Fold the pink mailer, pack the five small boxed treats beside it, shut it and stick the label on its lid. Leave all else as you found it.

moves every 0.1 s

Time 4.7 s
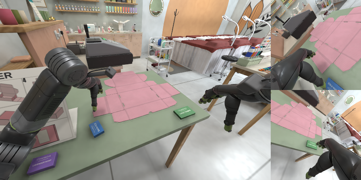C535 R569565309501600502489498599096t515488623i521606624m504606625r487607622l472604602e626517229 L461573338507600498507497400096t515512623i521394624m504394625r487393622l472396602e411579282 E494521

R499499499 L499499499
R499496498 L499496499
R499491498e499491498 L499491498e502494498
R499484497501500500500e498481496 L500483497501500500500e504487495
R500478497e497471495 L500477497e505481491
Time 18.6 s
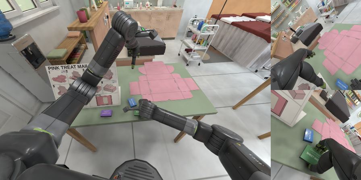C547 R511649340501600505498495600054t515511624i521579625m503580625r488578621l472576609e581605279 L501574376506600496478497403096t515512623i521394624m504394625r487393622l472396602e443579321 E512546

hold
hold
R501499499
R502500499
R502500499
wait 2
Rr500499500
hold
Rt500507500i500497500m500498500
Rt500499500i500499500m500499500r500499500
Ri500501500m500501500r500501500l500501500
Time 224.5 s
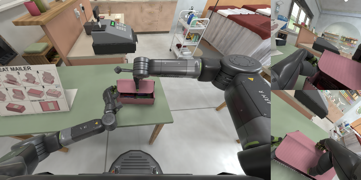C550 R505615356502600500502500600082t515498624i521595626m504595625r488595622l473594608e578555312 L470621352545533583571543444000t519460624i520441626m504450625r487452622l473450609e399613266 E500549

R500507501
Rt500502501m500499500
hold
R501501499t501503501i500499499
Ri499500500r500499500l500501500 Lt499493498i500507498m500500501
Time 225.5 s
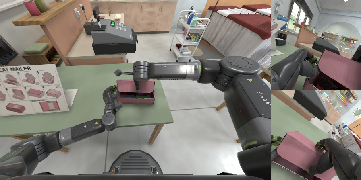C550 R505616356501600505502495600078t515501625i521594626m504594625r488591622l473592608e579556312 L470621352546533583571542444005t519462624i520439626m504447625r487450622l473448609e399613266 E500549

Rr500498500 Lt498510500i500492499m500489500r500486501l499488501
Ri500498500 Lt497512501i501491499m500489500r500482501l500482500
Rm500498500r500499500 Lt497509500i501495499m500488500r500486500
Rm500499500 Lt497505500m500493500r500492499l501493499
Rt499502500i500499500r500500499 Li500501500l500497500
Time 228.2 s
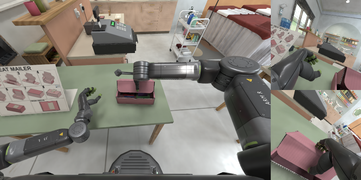C550 R505616357502600505502495600079t514501624i521595626m504594625r487590621l473592608e579556312 L444610337546533583571542444028t515475624i521432625m504432625r487431621l473429609e375593251 E500549

Rt500500501i501500500
hold
Rt500501500m500499500
Rt500503500i500498500
R501504499503500500500t500506500i499496500m500498500r500499500
R500512499510501499500
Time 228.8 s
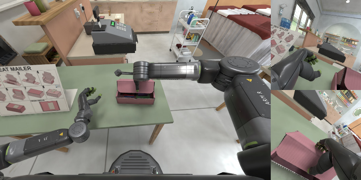C550 R505617356502600506502494600079t514500625i521594625m504594625r487590621l473592608e579557312 L444610337546533583571542444028t515475624i521432625m504432625r487431621l473429609e375593251 E500549

R499519498514501499500t500507500m500497500r500498500l500499500
R499522496514500500500e495514500
R500519496507500500500t502506500i500497500m500498500l500499500
R500512497495500500500t502505501i501498501
R501506499485500501500t501503501i501499501r500499500
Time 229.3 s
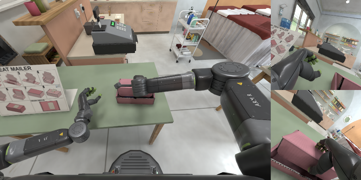C550 R504624356503598520502480598075t515502624i521592625m503592625r487588621l473590608e577562313 L444610337546533583571542444028t515475624i521432625m504432625r487431621l473429609e375593251 E500549

R501503499481500501500t500501500i501501500m501499501
R501505498480500501500i500501500
R501510497481500501500t500502500
R501511497485500501500t500499500m500500501r500506500l499505499
R501507497t500496500i500501500r500507500l500503499
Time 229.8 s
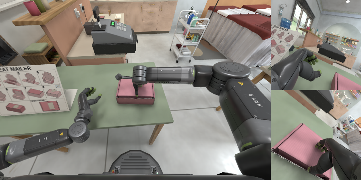C550 R504628353502600490503509600076t515502625i521593626m504595625r487589621l473591608e577562312 L444610337546533582571542444028t515475624i521432625m504432625r487431621l473429609e375593250 E500549

Rt500497500l500503499
R501499499500500500500l500502499
Rm500499500
hold
Rm500499500l500499500
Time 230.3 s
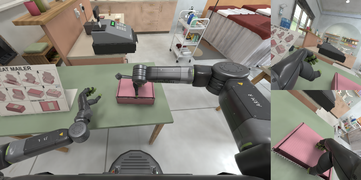C550 R504628353502599489503511599080t515499625i521594626m504595625r487594621l472595607e577562312 L444610337546533582571542444028t515475624i521432625m504432625r487431621l473429609e375593250 E500549

hold
Rm501499500l500499501
R502499499
R502499498499500501500
Rm500499500l500501499
hold
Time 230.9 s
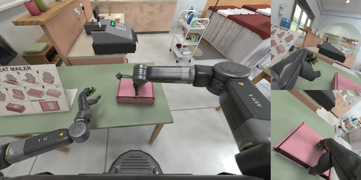C550 R504628352501599488502512599080t515499625i521594626m505594625r487594621l472594607e577562312 L444610337546533583571542444028t515475624i521432625m504432625r487431621l473429609e375593251 E500549

hold
Rm499500500
hold
R502499499
R503499499
hold
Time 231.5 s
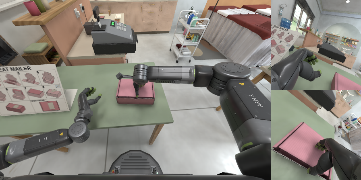C550 R505628352501599488502512599079t515499625i521594626m504594625r487594621l473592608e577562312 L444610337546533582571542444028t515475624i521432625m504432625r487431621l473429609e375593251 E500549

hold
hold
R501485499
R504473499501500500500
R520472502505496502500
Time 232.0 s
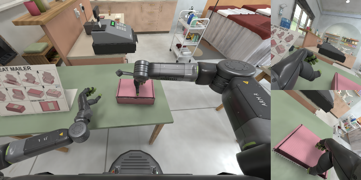C550 R506621352501599489502510599079t515499625i521594626m504594625r487594621l473592608e579559312 L444610337546533582571542444028t515475624i521432625m504432625r487431621l473429609e375593250 E500549

R538482503509492504500
R554491504512490506500e564495471
R558496502513489506500
R559498502513488506500
R557499502513488506500
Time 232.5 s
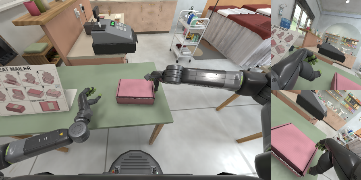C550 R532618356491599510483488598079t515499625i521594626m504594625r487594621l473592608e607558297 L444610337546533582571542444028t515475624i521432625m504432625r487431621l473429609e374593251 E500549

R557500503514488506500
R557500503514488506500e543500446
R559499502513488506500e537495446
R558497499513489507500e530493448
R552495495512490506500
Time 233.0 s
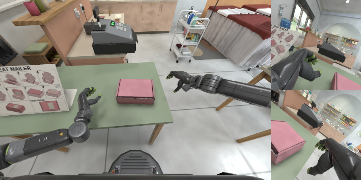C550 R560617358477592530467463587079t515499625i521594626m504594625r487594621l473592608e628558270 L444610337546533582571542444028t515475624i521432625m504432625r487431621l473429609e374593251 E500549

R541493492510491505500
R535492491509492504500
R527493492507494504500
R521493494506495503500
R517494495505496502500
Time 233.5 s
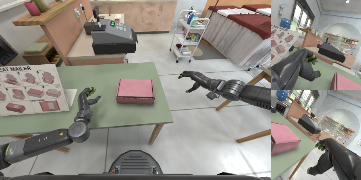C550 R575613355467586540459449576079t515499625i521594626m504594625r487594621l473592608e633549257 L444609337546533583571542444028t515475624i521432625m504432625r487431621l473429609e374593251 E500549

R516495494504496502500
R516496492504496502500
R518495492504496502500
R530492489507494503500
R544487485511490505500
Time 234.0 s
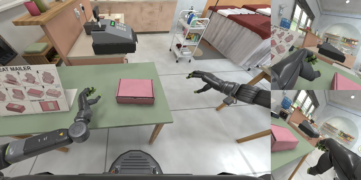C550 R584610352461581544456441568079t515499625i521594626m504594625r487594621l473592608e635548249 L444610337546533583571542444028t515475624i521432625m504432625r487431621l473429609e374593251 E500549

R553486480513488506500
R555486479513488506500
R554486481513488505500
R550486484513489505500e499501507
R533489491509492504500e499503508 Le500500500
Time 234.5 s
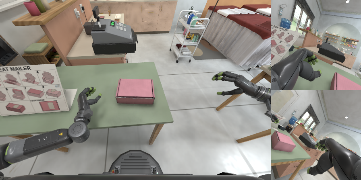C550 R611601342443564552452423541079t515499625i521594626m504594625r487594621l473592608e636552242 L444609337546533583571542444028t515475624i521432625m504432625r487431621l473429609e374593251 E500549

R513495498
hold
hold
hold
B500500502
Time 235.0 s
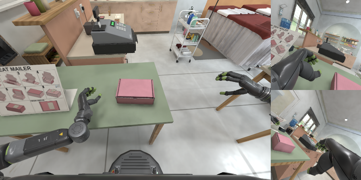C550 R613601341441562551452422539079t515499625i521594626m504594625r487594621l473592608e636553243 L444609337546533583571542444028t515475624i521432625m504432625r487431621l473429609e374593251 E500549

B502502507
B505504515
B507506524
B509509532
B511511541
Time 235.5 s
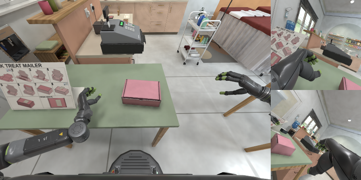C550 R613601342441562551452422539079t515499625i521594626m504594625r487594621l473592608e636553241 L443609337546533583571543444028t515475624i521432625m504432625r487431621l473429609e374593252 E500549

B513513548
B515515556
R499499501 B517517562
B518519568
B520520573
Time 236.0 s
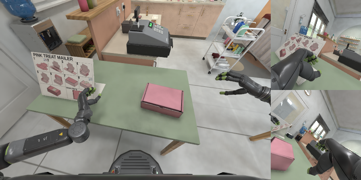C550 R613601342441562551452422539079t515499625i521594626m504594625r487594621l473592608e637553238 L443609337546533583571542444028t515475624i521432625m504432625r487431621l473429609e375593253 E500549

B521521577
B522523581
B521523582
B522524585
B523524586
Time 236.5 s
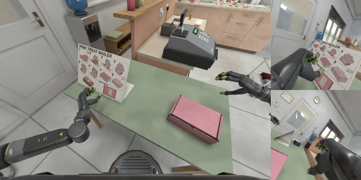C550 R613601342441562551452422539079t515499625i521594626m504594625r487594621l473592608e637553238 L443609337546533583571542444028t515475624i521432625m504432625r487431621l473429609e376593253 E500549

B523524585
B522524585
B521523582
B521522579
B520521576
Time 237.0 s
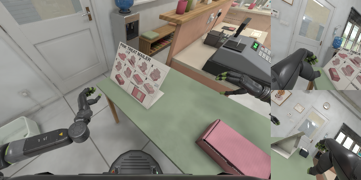C550 R613601342441562551452422539079t515499625i521594626m504594625r487594621l473592608e637553238 L444609337546533582571542444028t515475624i521432625m504432625r487431621l473429609e376593253 E500549

B519520572
B518518565
B516516559
B514514553
B512512545
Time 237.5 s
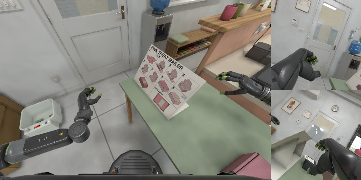C550 R613601342441562551452422539079t515499625i521594626m504594625r487594621l473592608e637553240 L444610337546533582571542444028t515475624i521432625m504432625r487431621l473429609e375593252 E500549

B511510537
B508508529
B506506521
B503503512
hold
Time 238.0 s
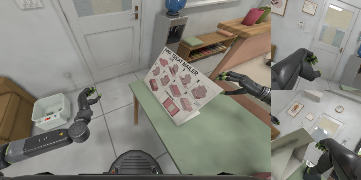C550 R613601341441563551452422539079t515499625i521594626m504594625r487594621l473592608e637553243 L444610337546533582571542444028t515475624i521432625m504432625r487431621l473429609e375593251 E500549

hold
hold
hold
hold
R488505519501504501500t500501500m500498500r500498500l500497501
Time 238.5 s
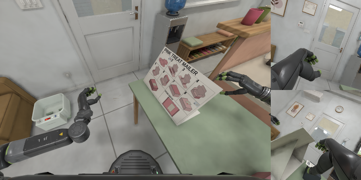C550 R613601342441562552452422539079t515499625i521594626m504594625r487594621l473592608e636553243 L444609337546533583571542444028t515475624i521432625m504432625r487431621l473429609e374593251 E500549

R479512536502508501500t500506500i500495500m500493500r500492500l500491501e496504525
R474526542502509501500t500511500i500490500m500488500r500487500l499488501e493511535
R478537537502510502500t500511500i500490500m500488500r500487500l499491500e491516536
R481543534502510502500t500510500i500490500m500488500r500488500l499491499
R483544533502510501500t500510500i500490500m500488500r500488500l500497500
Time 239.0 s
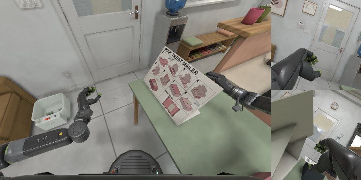C551 R603616361448558563461419544052t515513625i521581626m504578625r487577621l472576609e632558259 L444609337546533583571542444028t515475624i521432625m504432625r487431621l473429609e374593251 E500549

R483543533502510501500t500510500i500489500m500490500r500495500l500496500
R483541530502510501500t500510500i500494500m500495500r500495500l500497500
R488526519501507501500t500504500i500494500m500497500r500497500l500496500
Rt500504500
R500500501t501505499i500494499m500497500
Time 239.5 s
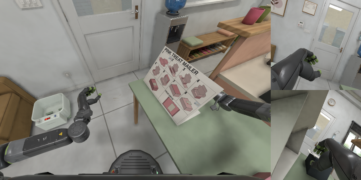C551 R598630371454556569468417546032t515523625i521570626m504569625r487570621l472572609e625569271 L444609337546533582571542444028t515475624i521432625m504432625r487431621l473429609e374593250 E500549

R500499499t500502500i500499500m501500500
Rm500501500
Rm500501500
hold
R498499501
hold
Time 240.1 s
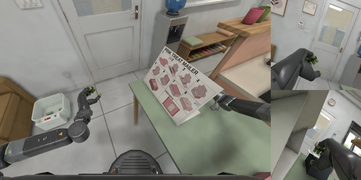C551 R598630371454556569468417546030t515524625i521569626m504569625r487570621l472572609e625569272 L444609337546533583571542444028t515475624i521432625m504432625r487431621l473429609e374593251 E500549

hold
hold
R492500510501500500500
R484502521
R480504526
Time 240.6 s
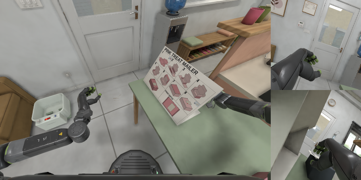C550 R594630377454555569468417545030t515524625i521569626m504569625r487570621l472572609e623571275 L444609337546533583571542444028t515475624i521432625m504432625r487431621l473429609e374593251 E500549

R484503523
R488502516
R491501510
R495500504
hold
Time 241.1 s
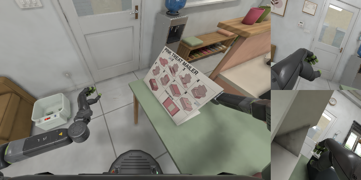C551 R589631383454556569468417545030t515524625i521569626m504569625r487570621l472572609e618574281 L444609337546533583571542444028t515475624i521432625m504432625r487431621l473429609e374593251 E500549

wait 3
Rt500506500i500493500m500495500r500495500l500495500
hold
Rt500506500i500493500m500495500r500495500l500495500
R500499500t500505500i500493500m500495500r500495500l500494500
Rt500505500i500493500m500495500r500495500l500494500
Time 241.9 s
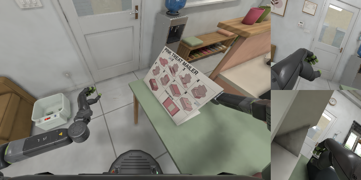C551 R589631383454556570468417545016t515531625i521561626m504563625r487564621l472565609e618574281 L444609337546533583571542444028t515475624i521432625m504432625r487431621l473429609e374593251 E500549

Rt500505500i500492500m500495500r500495500l500494500
Rt500506500i500492499m500495500r500495500l501494500
Rt500506500i500497499m500495500r500495500l501494500
Rt500506500m500494500r500495500l500494500
Rt500500499m500494500r500495500
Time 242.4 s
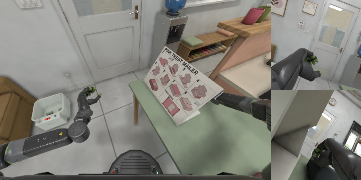C551 R589631383454555570468417545002t515538625i521556626m504556626r487556622l473555610e618574281 L444609337546533583571542444028t515475624i521432625m504432625r487431621l473429609e374593251 E500549

R500498499t500505498i500494498m500499499r500493500l500495500
R500494499t501509497i499492498m500498498e502493499
R500487500i499494498r500498499e504489498
R499480500r501497499e507486495
R499473500e510483492
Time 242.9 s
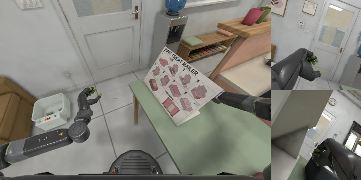C550 R589628383454556569468417545000t515541624i521553626m504554625r487551622l472550610e620571280 L444610337546533583571542444028t515475624i521432625m504432625r487431621l473429609e374593250 E500549

R499467498i500494498
R500461498r500498499
R500456499
R499464500
R499480500
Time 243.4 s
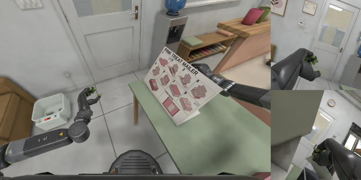C550 R589609383455556570468417545000t515541624i521553626m504554625r487550622l472550610e626561274 L444609337546533583571542444028t515475624i521432625m504432625r487431621l473429609e374593251 E500549

hold
hold
hold
R506490488500497500500
R512481476500493500500
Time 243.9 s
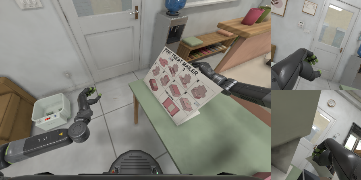C551 R590607381453556569467417545000t515541624i521553626m504554625r487550622l472550610e627560272 L444609337546533582571542444028t515475624i521432625m504432625r487431621l473429609e374593250 E500549

R516476469500492500500
R515478468500491500500
R516478468500491500500e510486477
R515481471500491500500
R509487481500494500500
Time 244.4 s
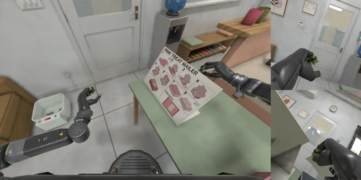C550 R597597367445556562461417540000t515541624i521553626m504554625r487550622l472550610e632553260 L444609337546533583571542444028t515475624i521432625m504432625r487431621l473429609e374593251 E500549

R503495492
hold
hold
B500500499
B496498492
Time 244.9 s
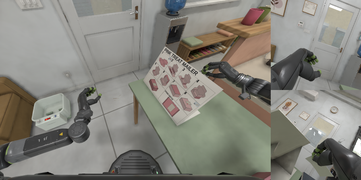C550 R598595364443556560460417539000t515541624i521553626m504554625r487550622l472550610e633553258 L444610337546533583571542444028t515475624i521432625m504432625r487431621l473429609e374593251 E500549

B489495479
Rt500506498r501498499 B481493464
B474490450
B468488439
B463486431
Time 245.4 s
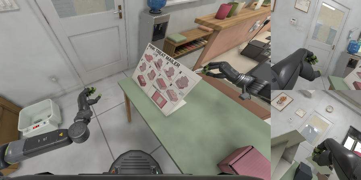C551 R598595363443556560460417539000t515541624i521553626m504554625r488550622l472550610e633553257 L444610336546533582571542444028t515475624i521432625m504432625r487431621l473429609e374593250 E500549

B461486427
B461486425
R498499500 B463487428
B466488435
B470489443
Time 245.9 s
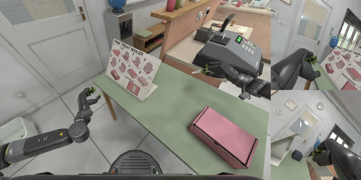C550 R598595364443555560460417539000t515541624i521553626m504554625r488550622l472550610e632553258 L443609337546533583571542444028t515475624i521432625m504432625r487431621l473429609e374593251 E500549

B477492457
B485494471
B493497485
B496496490
B493491482
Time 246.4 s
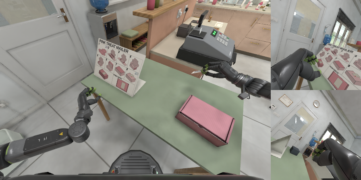C550 R598595364443556560460417539000t515541624i521553626m504554625r488550622l472550610e633553259 L444610337546533583571542444028t515475624i521432625m504432625r487431621l473429609e374593251 E500549

B487484466
B481477451
B475471440
B472468432
B470466427
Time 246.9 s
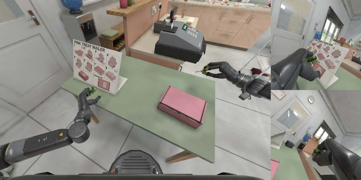C550 R598595364443556560460417539000t515541624i521553626m504554625r488550622l472550610e633553258 L444609336546533582571542444028t515475624i521432625m504432625r487431621l473429609e374593250 E500549

B471467427
B472469432
B475472439
Rt502506498i499495498 B480477451
B486483464
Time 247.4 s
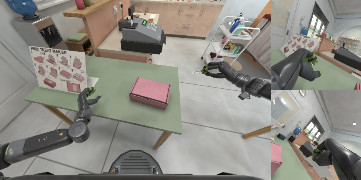C550 R598595364442555560460417539000t515541624i521553626m504554625r488550622l472550610e634553256 L443609337546533583571543444028t515475624i521432625m504432625r487431621l473429609e375593252 E500549

B493491481
hold
hold
hold
hold
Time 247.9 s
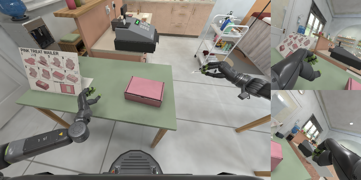C550 R598595364443556560460417539000t515541624i521553626m504554625r488550622l472550610e633553258 L443610337546533583571542444028t515475624i521432625m504432625r487431621l473429609e374593250 E500549

hold
hold
hold
hold
R476501498500496500500 L510500505498505505500t500497500i500503500m500502500r501502500l500503500
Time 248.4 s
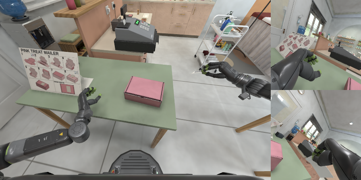C550 R598595364443556560460417539000t515541624i521553626m504554625r488550622l472550610e633553258 L444609337546533583571542444028t515475624i521432625m504432625r487431621l473429609e374593251 E500549

R453503495500492500500 L521501510496511510500t500495500i500505500m500505500r501505500l500505500
R441504493500490500500 L525502514495514513500i500505500l500505500
R443504493500490500500 L524503515494514513500t500496500i500505500m500505500r500505500l500505500
R443503495500490500500e493499519 L525501516494514513500t500496500i500505500m500505500r500504500l500505500
R444503497500489500500 L526498516495514513500i500505500m500505500r500504500l500505500
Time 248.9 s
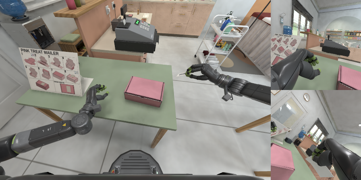C550 R571597361434555550455417532000t515541624i521553626m504554625r488550622l472550610e631553264 L457611343554550568547549427015t515469624i521439626m504439625r488437621l473436609e376592258 E500549

R445505496500489500500 L526497516495514513500t500496500i500505500m500505500r500505500l500505500
R446508495500490500500 L526498516494514513500t500496500i500506500m500505500r500505500l500505500e506489527
R445507495500490500500 L525498515494514513500t499496500i500506500m500505500r500505500l500505500
R444507496500490500500 L525498514495514513500t499496500i500506500m500505500r500505500l500505500
R444507495500490500500 L525499513495514512500t500496500m500504500r500505500l500504500
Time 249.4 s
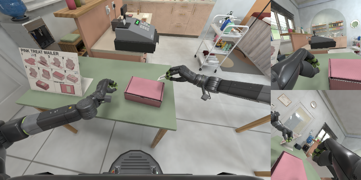C550 R543601358426556537449417523000t515541624i521553626m504554625r488550622l472550610e624556277 L471612351555568549516549414001t515463624i521447626m504447625r488445622l472444609e380588271 E500549

R446508494500490500500e479505529 L525499513495514512500t500496500r500505500l500503500
R452512494500491500500e477507529 L525500514495514513500t500495500
R459518494500493500500t500506499r500499499 L526501514495514513500t500496499i500503499m500501500
R474528495500496500500 L528500514494514513500t502486494i499509496m501504498
R490534498 L528499514494514513500t503479491i499513495m501506497e521473535
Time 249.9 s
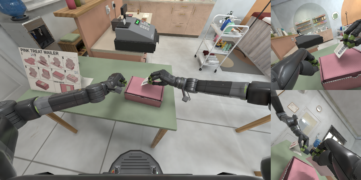C551 R520610355421556526447417516000t515541625i521553626m504554625r488550621l472550610e614561290 L486613357547583529484540410000t515458624i521449626m504450625r488450622l472447609e388580287 E500549

R499534499 L528499514495514513500t504470484i498518491m501508495e524470534
R500529499 L528500513495514513500
R500524498 L528499513495514513500
R500521498 L528498513495514513500t505475487
R500512498 L529498513495514513500i496516492
